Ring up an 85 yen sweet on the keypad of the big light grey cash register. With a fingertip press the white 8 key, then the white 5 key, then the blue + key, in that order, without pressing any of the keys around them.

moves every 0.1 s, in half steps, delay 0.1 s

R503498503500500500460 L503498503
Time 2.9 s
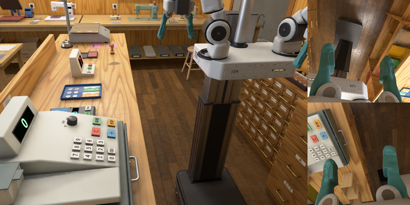C531 R516547416500600500599500516072e543495490 L609560402500600501401500485072e660511462

R496504499499496504460
R483512493499490511460
R469522482497484518500
R460528472497478524500
R455530468497474530460
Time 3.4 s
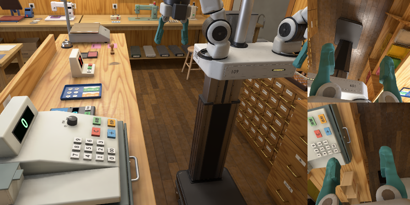C531 R511550413492600499597508524051e541496489 L609560402500600501401501485072e660511462

R453530468495472533474
R451532469495472533500
R451532469495472531500
R450532467495472531500
R450534465495472533500
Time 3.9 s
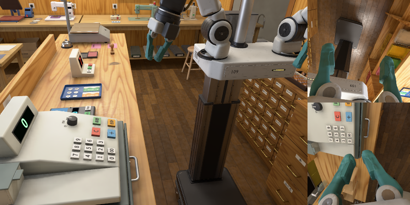C531 R498559404468594491583533545011e536499484 L609560402500600501401500485072e660511463

R452536465495472533500
R454536466495472533500
R455534468495472531500
R453536470495472531500
R453538470495472533500
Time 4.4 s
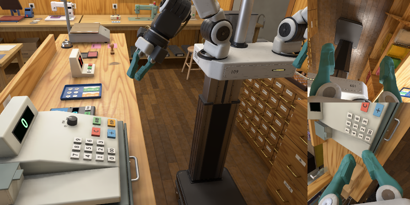C531 R485568395448583479559553561011e531503479 L609560402500600501401501485072e660511463

R455536470495470533500e478522482
R455536468495470531500
R453538470495472531500
R455538468495472531500
R455538468497472532500
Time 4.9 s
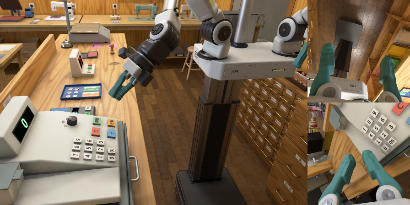C531 R472579386435566462526566570011e526509474 L609560402500600501401501485072e660511463

R457538469497472530500
R458540471495470531500e453556489
R463536474496472528500e442566503
R469530480495478525500e446566508
R477524486496484520500e457556509
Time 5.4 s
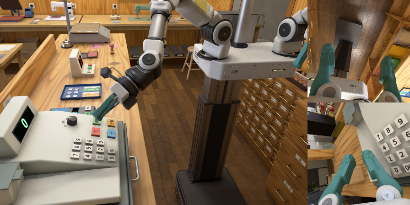C531 R462589377432549445492570571011e516521470 L609560402500600501401501485072e661511463

R487516491496488516500e471542507
R494506495497492509500e483526505
hold
hold
hold
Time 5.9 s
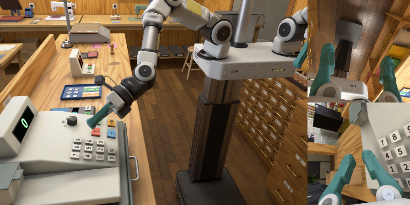C531 R459592375433541439481570569011e510529471 L609560402500600501401501485072e661511463

hold
R503498503
R497504503
R474528504e475548508
R454550506e459584517
R446556508500500500500e462592518
R454548508e475576514
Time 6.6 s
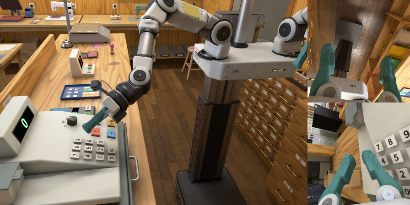C531 R454598375433542439481570569011e505538473 L609560402500600501401500485072e661511463

R473536506e484560509
R489528505e490546509
R495524504e494542506
R495526504e494544502
R493526504e497540503
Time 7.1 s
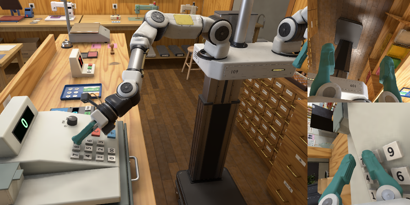C531 R447608375433542439481570569011e501552475 L609560402500600501401501485072e661511463

R497516503e497534503
R504492505e497512509
R516474505e496490514
R538478507
R553494509
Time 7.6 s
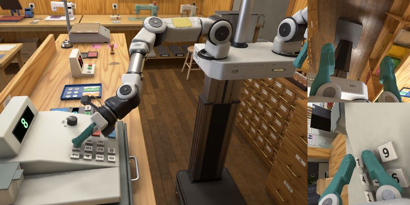C531 R447609376432541439481570569011e500557477 L608560402500600501401501485072e660511462

R544502507
R520504504
R502514501
R496524501
R494526502
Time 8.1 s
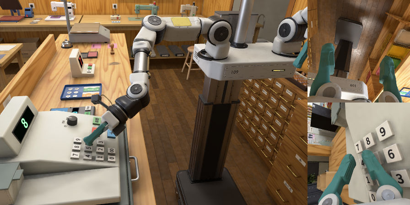C531 R454610377432541439481570569011e500557479 L609560402500600501401500485072e661511463

R499516502e501524502
R506492505e497516511
R516472510
R529470535
R541482565
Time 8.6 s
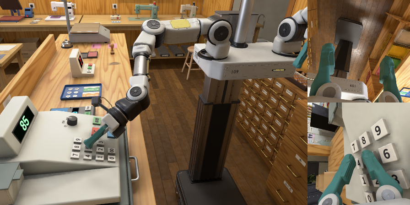C531 R455611377433541439481570569011e499560481 L609560402500600501401501485072e660511462

R549498585
R549510585
R542518577
R531520562
R517514537
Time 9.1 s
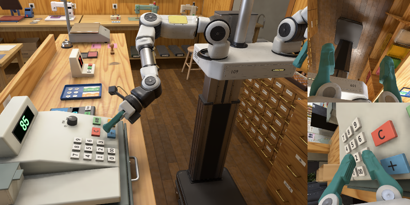C531 R465611395433541439480570569011e497557498 L609559403500600501401500485072e661511463

R507510517
R500514506
R497522503
R496524501
R499516502
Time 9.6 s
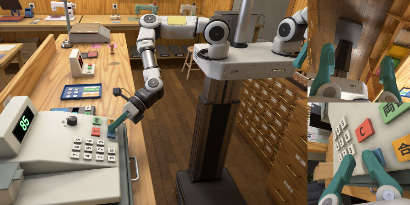C531 R467616400433541439481570569011e497560501 L609560402500600501401501485072e660511462

R505490503
R512466505
R519440507
R526428515500500500540
R536418529500500500540
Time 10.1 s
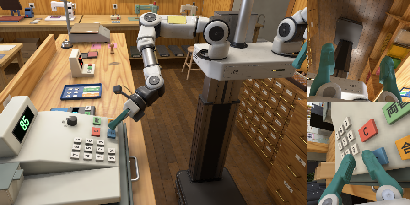C531 R468611400433541439481570569011e498557503 L608560402501600501401501485072e660511462

R544418541500500500540e514436538
R546428547500500500540
R541442546500500500540
R533458540500500500529
R523474528
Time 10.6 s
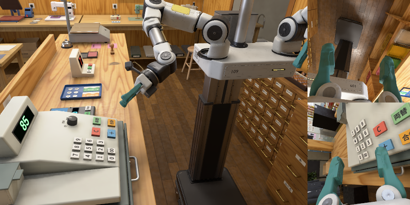C531 R478593409433541439481570569051e501543513 L609560402500600501401501485072e661511462

R513486517
hold
hold
hold
hold
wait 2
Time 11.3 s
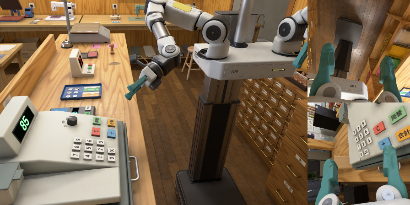C531 R480590413433542439481570569072e503540516 L609560402500600501401501485072e660511462

R504496505
R504494507
R504494505
hold
hold
hold
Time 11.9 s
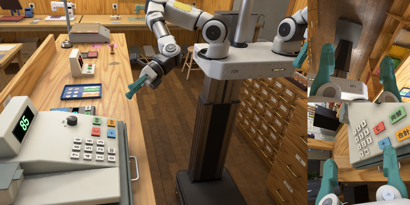C531 R481590413433541439481570569072e503540517 L609560402500600501401501485072e660511462

hold
hold
hold
hold
hold
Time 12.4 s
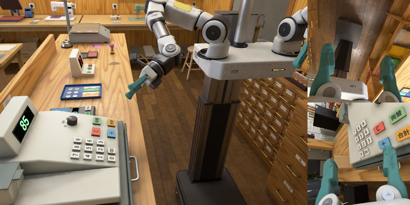C531 R481590413433542439481570569072e503540517 L609560402500600501401501485072e660511462

done
